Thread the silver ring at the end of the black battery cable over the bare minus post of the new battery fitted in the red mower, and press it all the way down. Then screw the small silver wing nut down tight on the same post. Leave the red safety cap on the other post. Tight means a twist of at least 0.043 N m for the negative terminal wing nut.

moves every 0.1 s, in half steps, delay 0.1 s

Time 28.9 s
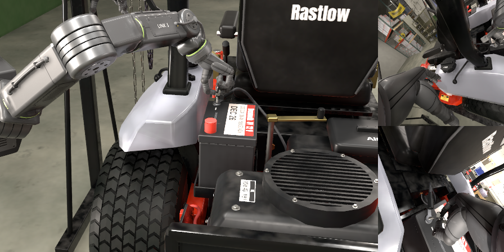C527 R519613517503599489596500529003t515527590i515548591m505538554r492535549l482535544e453562452 L447571556500600500420500440081t513510603i518411604m503410605r489410602l476412586e362539580

hold
hold
hold
R496500501500504500500
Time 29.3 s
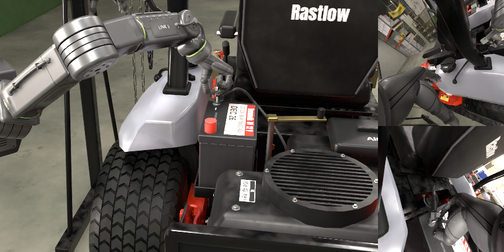C527 R519614519504599490594500533003t515527590i515548591m505538554r492535549l482535544e453563453 L447571556500600500420500440081t513510603i518411604m503410605r489410602l476412586e362539580

R498502501500508500500
R498504501500510500500
R498506501500510500500
hold
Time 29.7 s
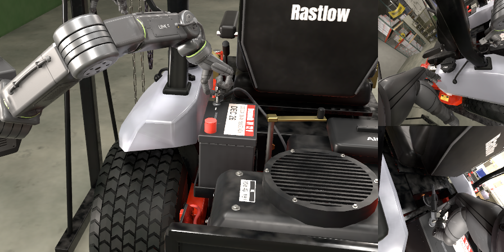C527 R519614519503599490596500529003t515527590i515548591m505538554r492535549l482535544e453562453 L447571556500600500420500440081t513510603i518411604m503410605r489410602l476412586e362539580

hold
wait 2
R496500499
R494502500
R494504500
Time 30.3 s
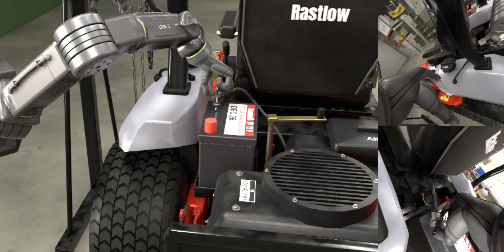C527 R519615519503599490596500527003t515527590i515548591m505538554r492535549l482535544e453562454 L447571556500600500420500440081t513510603i518411604m503410605r489410602l476412586e362539580

R496504501
hold
hold
hold
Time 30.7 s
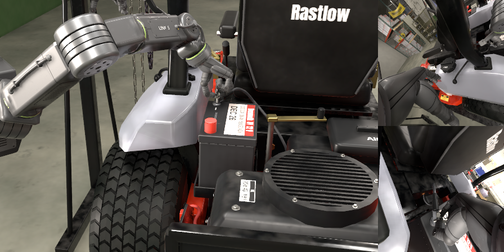C527 R519616519503599490596500527003t515527590i515548591m505538554r492535549l482535544e454562454 L447571556500600500420500440081t513510603i518411604m503410605r489410602l476412586e362539580

hold
R496504499501500498500
R494508500503500495500
R494512500505500495500
R494512500505500495500
